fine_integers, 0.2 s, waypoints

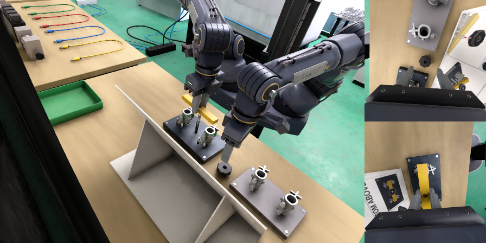R 507 -110 982, 0 0 -100, -94 34 0, 22. L 584 42 954, 0 0 -100, 99 -10 0, 61. Base. Camera 1045 99 1425, -67 -32 -67, -52 85 11
50695,-10973,98190,-17997,25712,18,2186,58443,4215,95383,-23311,-21015,0,6068,0,0,0

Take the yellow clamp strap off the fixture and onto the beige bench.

51656,-14774,99618,-14973,27589,24,27,58642,6035,100116,-20048,-24135,11,5578,-6,-7,-1
